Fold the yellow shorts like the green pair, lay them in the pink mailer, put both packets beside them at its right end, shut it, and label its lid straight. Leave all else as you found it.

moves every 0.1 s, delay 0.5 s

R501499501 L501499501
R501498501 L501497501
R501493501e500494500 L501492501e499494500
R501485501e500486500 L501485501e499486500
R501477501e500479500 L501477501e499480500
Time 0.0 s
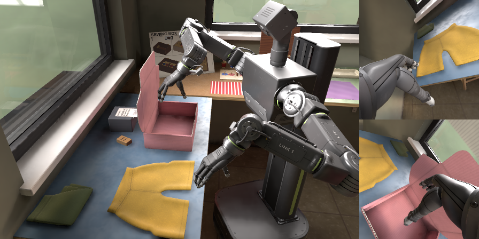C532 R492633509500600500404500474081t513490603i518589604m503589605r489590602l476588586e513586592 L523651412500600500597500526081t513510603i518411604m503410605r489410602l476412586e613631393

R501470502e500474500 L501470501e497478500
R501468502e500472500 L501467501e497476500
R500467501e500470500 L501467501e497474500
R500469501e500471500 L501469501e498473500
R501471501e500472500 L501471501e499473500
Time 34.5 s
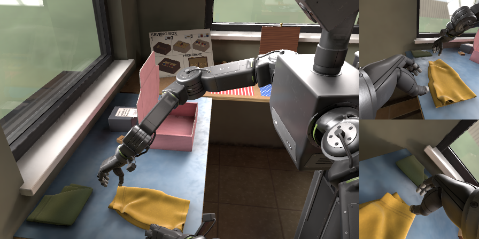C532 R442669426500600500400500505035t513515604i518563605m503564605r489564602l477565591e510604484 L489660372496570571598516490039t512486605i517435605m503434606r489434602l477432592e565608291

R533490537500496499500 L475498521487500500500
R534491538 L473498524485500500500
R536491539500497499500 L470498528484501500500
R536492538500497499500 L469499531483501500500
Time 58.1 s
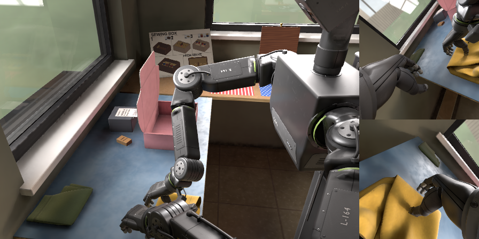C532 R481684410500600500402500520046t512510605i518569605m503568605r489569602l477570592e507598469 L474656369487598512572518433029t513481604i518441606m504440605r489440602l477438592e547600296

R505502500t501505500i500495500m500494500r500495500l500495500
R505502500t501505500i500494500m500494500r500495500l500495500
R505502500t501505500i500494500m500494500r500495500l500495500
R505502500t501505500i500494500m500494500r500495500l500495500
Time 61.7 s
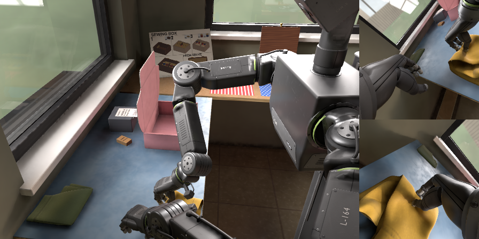C532 R486677409499600500402499519003t513527605i518542606m506543606r489541603l477540592e506594469 L474656369487598512572518433029t513481604i518441606m504440605r489440602l477438592e547600296

R503465518
R504465520e507466518
R505466522
R505469523
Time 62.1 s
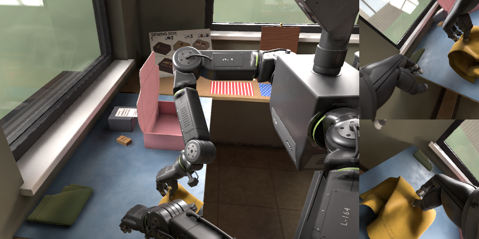C532 R488667411498600499402498518003t513527605i518543606m507543606r489540603l477540592e506583470 L474656369487598512572518433029t513481604i518441606m504440605r489440602l477438592e547599296

R506474524500499500500
R505478525
R505479527500499501500
R504480528
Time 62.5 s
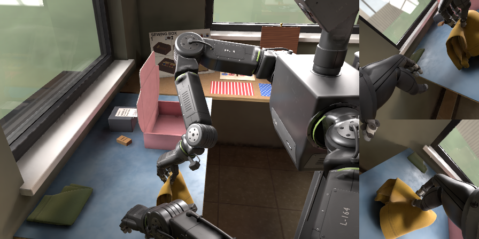C532 R489656416497600500402497518003t513527605i518542606m507543606r489540603l477540592e507573475 L474656369487598512572518433029t513481604i518441606m504440605r489440602l477438592e547600296

R505481530501499501500
R505482532
R506484533501499500500e520486534
R506485533500499500500
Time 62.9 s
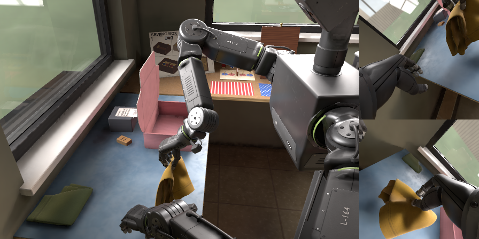C532 R490648424497600500401497517003t513527605i518543606m507543606r489540603l477540592e510564482 L474656369487598512572518433029t513481604i518441606m504440605r489440602l477438592e547599296

R506487532500498500500
R505489531
R504492529
R503495525
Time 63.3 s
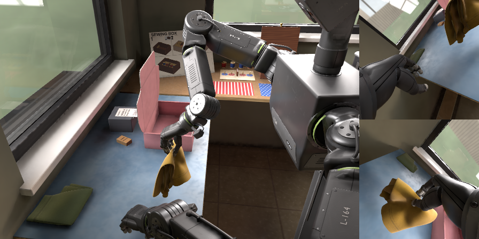C532 R491642433496600500401496516003t513527605i518543606m507543606r489540603l477540592e515560492 L474656369487598512572518433029t513481604i518441606m504440605r489440602l477438592e547599296

R503497519500499501500
R502498513
hold
R501499504501500500500
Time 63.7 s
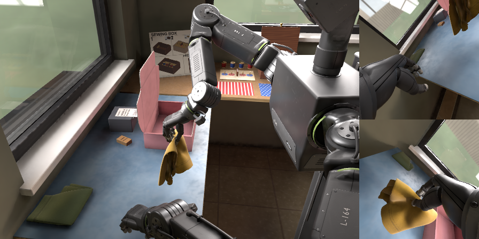C532 R493638443496600500401496514003t513527605i518543606m507543606r489540603l477540592e522557504 L474656369487598512572518433029t513481604i518441606m504440605r489440602l477438592e547600296

hold
hold
hold
hold
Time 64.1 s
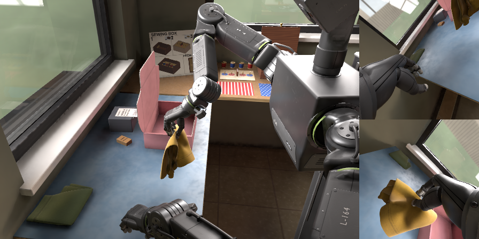C532 R493637449495600500401495513003t513527605i518543606m507543606r489540603l477540592e527557511 L474656369487598512572518433029t513481604i518441606m504440605r489440602l477438592e547600296

R501499500
hold
hold
hold
